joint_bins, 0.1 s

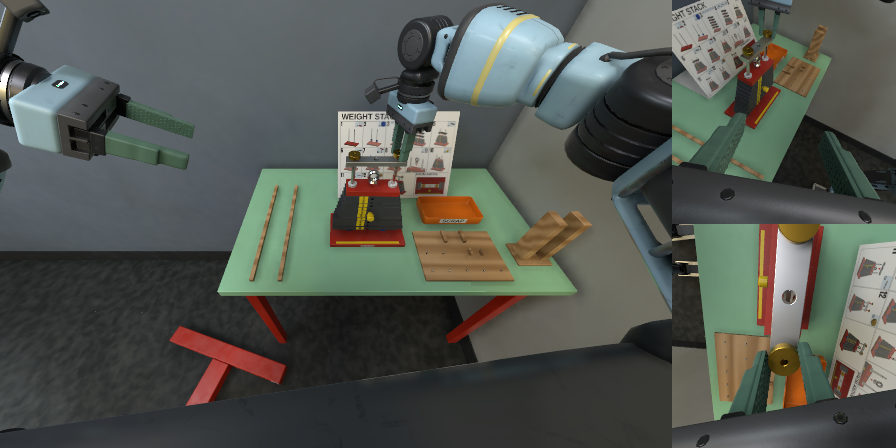R joints 127 23 -101 56 104 -93 110, 638 -222 296, 0 0 -100, 98 20 -1, 28. L joints 83 42 -21 108 -76 88 -20, 482 166 432, 17 -82 -54, -98 -20 -1, 74. Torso joints 439. Base. Head -7 49. Camera 173 -10 588, 66 -8 -75, -12 -99 0

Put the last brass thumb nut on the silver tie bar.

132 128 119 131 134 133 173 1 128 128 128 128 128 128 128 171 128 128 128 128 128 128
